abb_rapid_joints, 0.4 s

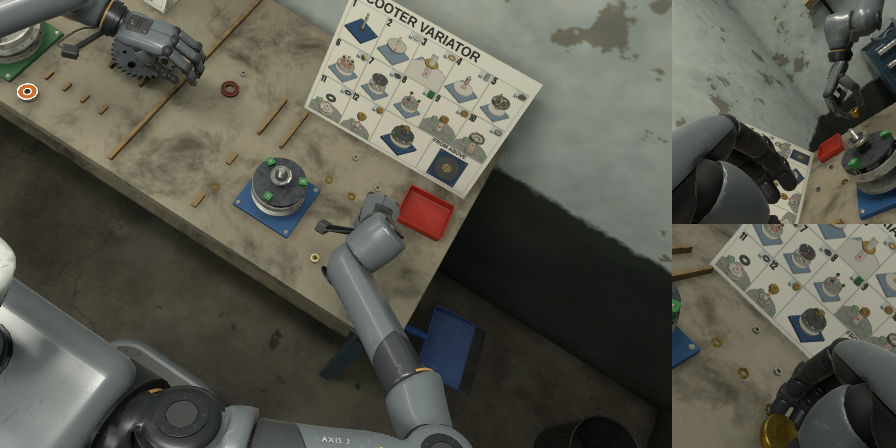R joints 62 85 -84 120 46 -41 62, 576 -249 106, -1 0 -100, 98 18 -1, 25, tips 16 26 123, 25 67 124, 6 67 124, -14 42 57. L joints 38 69 -33 93 137 -53 -68, 599 190 185, 16 -51 -84, -25 81 -54, 31, tips 17 -23 123, 26 -70 124, 6 -71 125, -15 -71 121. Torso joints 665. Base. Camera 103 -277 1106, 41 7 -91, 52 -84 17
T_ROB_R: MoveAbsJ [62.1,84.8,-83.6,120.3,46.3,-41.1,62.2], vmax, fine, tool0;
T_ROB_R: g_MoveTo 24.6;
T_ROB_R: Set_thumb [16.4,25.9,123.3];
T_ROB_R: Set_index [25.4,67.3,124.4];
T_ROB_R: Set_middle [5.6,66.8,124.0];
T_ROB_R: Set_ring [-13.5,42.4,56.6];
T_ROB_L: MoveAbsJ [37.9,69.0,-33.3,92.9,137.0,-53.2,-67.6], vmax, fine, tool0;
T_ROB_L: g_MoveTo 31.2;
T_ROB_L: Set_thumb [16.8,-22.8,123.5];
T_ROB_L: Set_index [25.7,-70.4,124.4];
T_ROB_L: Set_middle [5.6,-70.6,124.8];
T_ROB_L: Set_ring [-14.7,-71.1,121.1];
Set_torso [665.2];
Set_base [0.0,0.0,0.0];

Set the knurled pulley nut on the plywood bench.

T_ROB_R: MoveAbsJ [56.7,87.6,-84.9,114.2,46.1,-31.3,57.0], vmax, fine, tool0;
T_ROB_R: g_MoveTo 9.6;
T_ROB_R: Set_thumb [18.4,37.8,120.7];
T_ROB_R: Set_index [24.4,60.7,122.6];
T_ROB_R: Set_middle [5.6,62.1,122.4];
T_ROB_R: Set_ring [-13.3,41.7,57.2];
T_ROB_L: g_MoveTo 30.7;
T_ROB_L: Set_thumb [16.7,-22.8,123.5];
T_ROB_L: Set_index [25.8,-69.8,124.3];
T_ROB_L: Set_middle [5.6,-70.4,124.8];
T_ROB_L: Set_ring [-15.1,-71.0,121.1];
